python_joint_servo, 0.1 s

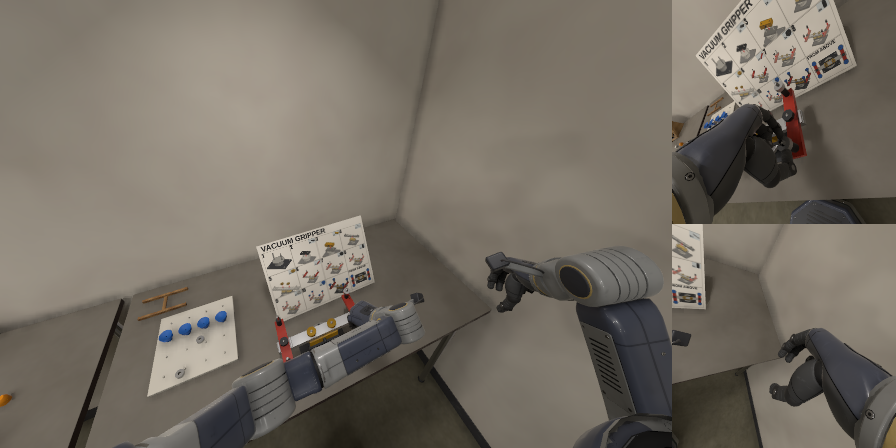R joints 82 51 -54 123 43 -106 27, 393 -392 366, 0 0 -100, 92 -39 0, 44, tips 15 18 124, 24 76 125, 6 76 125, -10 40 66, -22 39 59. L joints -34 44 -43 55 -8 -98 100, 462 -118 133, 0 0 -100, -82 -57 0, 9, tips 18 -30 107, 18 -63 108, 6 -45 63, -10 -42 56, -22 -41 51. Torso joints 777. Base. Camera 120 -9 801, 79 -5 -61, -7 -100 0
right.servo_j([1.432, 0.893, -0.935, 2.149, 0.742, -1.841, 0.479])
right.gripper.move(0.044)
right.move_thumb(0.015, 0.018, 0.124)
right.move_index(0.024, 0.076, 0.125)
right.move_middle(0.006, 0.076, 0.125)
right.move_ring(-0.010, 0.040, 0.066)
right.move_little(-0.022, 0.039, 0.059)
left.servo_j([-0.586, 0.768, -0.750, 0.964, -0.144, -1.708, 1.742])
left.gripper.move(0.009)
left.move_thumb(0.018, -0.030, 0.107)
left.move_index(0.018, -0.063, 0.108)
left.move_middle(0.006, -0.045, 0.063)
left.move_ring(-0.010, -0.042, 0.056)
left.move_little(-0.022, -0.041, 0.051)
torso.move(0.777)
base.move(0.000, 0.000, 0.000)

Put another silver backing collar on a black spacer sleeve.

right.move_middle(0.006, 0.077, 0.125)
right.move_little(-0.021, 0.039, 0.059)
left.servo_j([-0.584, 0.766, -0.751, 0.968, -0.145, -1.708, 1.742])
left.move_thumb(0.018, -0.029, 0.107)
left.move_index(0.018, -0.064, 0.108)
left.move_ring(-0.010, -0.041, 0.056)
left.move_little(-0.022, -0.040, 0.051)
